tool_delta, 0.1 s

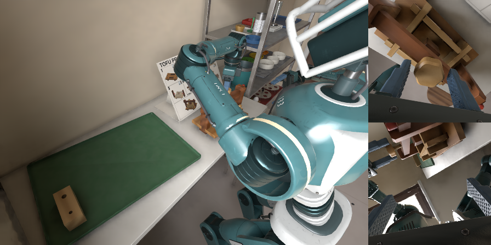R 449 472 797, -84 32 -45, 35 94 2, 110. L 205 441 761, 0 100 0, 33 0 94, 57. Base. Camera 1448, 2 64 76, 100 -3 0

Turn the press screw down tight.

L500500500501501450500 B500500500
